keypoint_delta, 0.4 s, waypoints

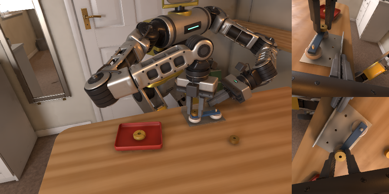R 127 367 510, -1 100 -1, 85 0 -53, 25. L 202 387 586, -88 45 -14, -15 0 99, 3. Base. Camera 1189, -5 51 86, 100 9 0

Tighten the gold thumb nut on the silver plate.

R499500500510500502495500497 L500500500500500497499500505 B500500500
